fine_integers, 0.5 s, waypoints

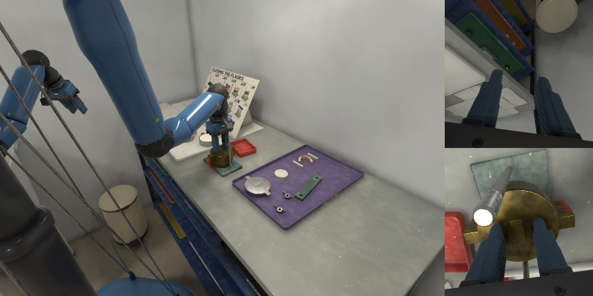R 433 -351 84, 1 1 -100, -70 71 0, 34. L 417 217 250, 42 0 -91, 2 100 1, 38. Base. Camera -365 -518 580, 84 17 -52, 16 -99 -6
43301,-35132,8410,-11908,28954,102,3358,41685,21700,24965,312,27089,60,3767,0,0,0

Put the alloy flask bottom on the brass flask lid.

42841,-33299,12096,-12745,28149,-291,3364,41702,21702,24968,312,27088,60,3767,31,16,-2
